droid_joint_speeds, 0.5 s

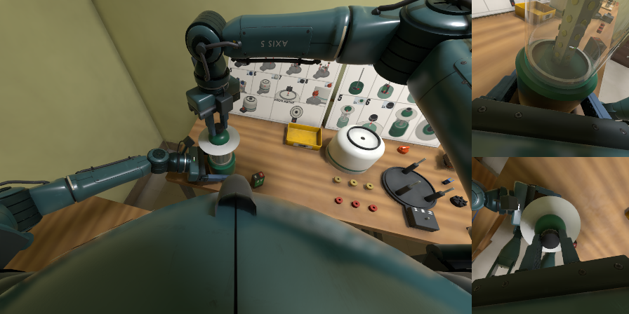R joints 97 6 -97 86 -82 84 -142, 434 47 212, 0 0 -100, 66 -75 0, 29. L joints 38 43 -75 89 135 -29 86, 436 43 24, 17 -91 -38, -98 -18 0, 90. Torso joints 413. Base. Head 0 55. Camera 101 0 550, 57 0 -82, 0 -100 0

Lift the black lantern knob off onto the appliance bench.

[0.00, 0.00, 0.03, 0.00, 0.00, 0.03, -0.40, 1.00, 0.00, 0.00, 0.00, 0.00, 0.00, 0.00, 0.00, 0.27, 0.000, 0.000, 0.000, 0.000, 0.00, 0.00]
